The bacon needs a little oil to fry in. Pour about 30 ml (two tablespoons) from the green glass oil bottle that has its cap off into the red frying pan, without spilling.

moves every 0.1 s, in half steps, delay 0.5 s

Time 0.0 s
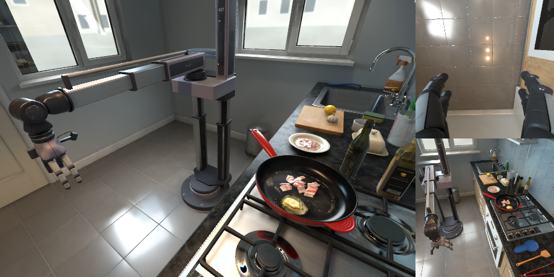C531 R366612382500600500581500442126t518426647i518574647m482574647r482426647e378551404

hold
R511500499496502502500
R527500499490506505500
R554498502482512508500t500501500i500499500m500499500r500501500
R577494503471518512500i500499500m500499500r500501500
R601486505461522511500t500503501i500496501m500496501r500504501
R621478506454526511500t500501500i500500499m500500499r500500499
R633470508449528507500t500502501i500497501m500497501r500503501
R634462507449526501500t500506502i500491503m500491503r500509503
R628458507450522494500t500501500i500498501m500498501r500502501
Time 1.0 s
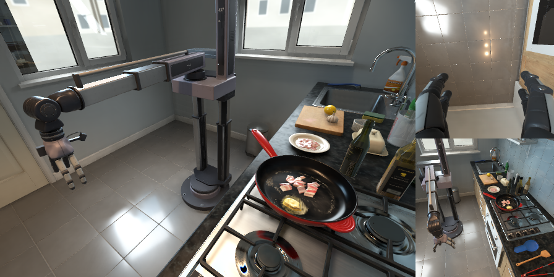C531 R375612382494599488577497436126t518427647i518573647m482573647r482427647e390551412

R627454509451520490500t500504501i500493502m500493502r500507502
R628450510452520485500t500498499i500503499m500503499r500497499
R627448509455518482500t500504501i500494501m500494501r500506501
R624448509457514479500t500498498i500504497m500504497r500496497
R623448510460510476500t500504500i500497500m500497500r500503500
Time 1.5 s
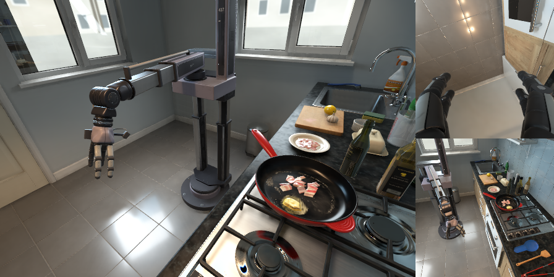C531 R407604383484586451561470427118t518432648i518566649m482566649r482434649e425551436

R623446513461508472500t500498499i500505498m500505498r500495498
R623446513464508469500t500499499i500503499m500503499r500497499
R626446513465506464500
R623448513467502464500t500500499
R623450516472500462500i500500499m500500499r500500499
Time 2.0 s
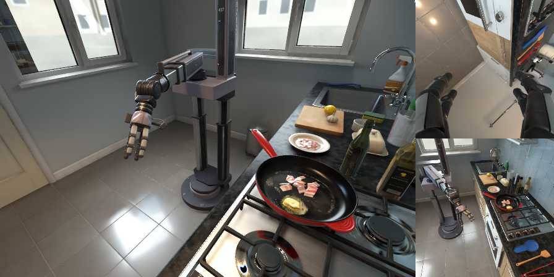C531 R440590384486564424542435437116t518433647i518565648m482565648r482435648e452551456

R625454517474498459500t500501500
R628454517477496456500t500503501i500498501m500498501r500502501
R626458516480494456500t500501500i500499500m500499500r500501500
R625460517484494454500t500502501i500495501m500495501r500505501
R626464519487492454500t500506501i500488502m500488502r500512502
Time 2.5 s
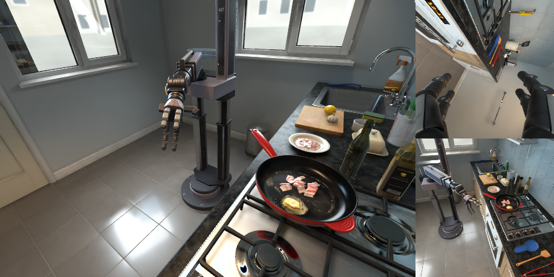C531 R471576388498542409516410459119t518433646i518568647m482568647r482432647e473551469

R632466521491490452500t500501500i500498500m500498500r500502500
R631470523494488452500t500506500i500492501m500492501r500508501
R632474524498488453500t500498499i500505498m500505498r500495498
R634476525501486453500i500504499m500504499r500496499
R635482527505486451500t500497500
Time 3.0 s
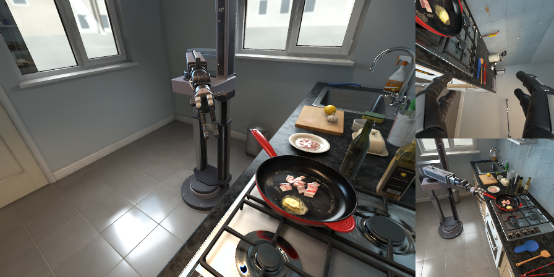C531 R505565392515524404479406473109t518436647i518562648m482562648r482438648e492551476

R633486527508486454500t500501500i500501500m500501500r500499500
R634490528512486455500t500501500
R637494531515484455500t500502500i500501500m500501500r500499500
R634496531518484457500t500503500i500498500m500498500r500502500
R633498532520486459500t500507500i500491501m500491501r500509501
